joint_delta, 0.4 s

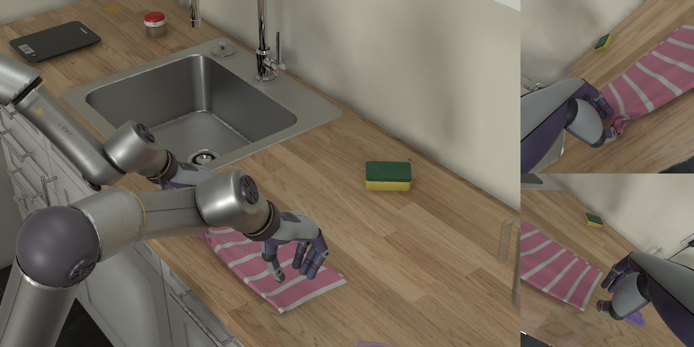R joints -16 15 115 -57 27 52, 535 -197 101, 0 0 -100, 100 7 0, 24, tips 16 31 137, 24 72 137, 6 72 138, -14 72 134. L joints -25 25 126 -90 33 104, 513 87 26, -1 1 -100, -100 -8 1, 25, tips 16 -31 136, 24 -72 138, 6 -73 137, -14 -73 134. Camera -16 -1074 1042, 40 71 -58, 85 -52 -4

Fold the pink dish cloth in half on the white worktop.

R500500500500500500499t500500500i500500500m500500500r500500500 L505503504484497514497t500498500i500502500m500502500r500502500
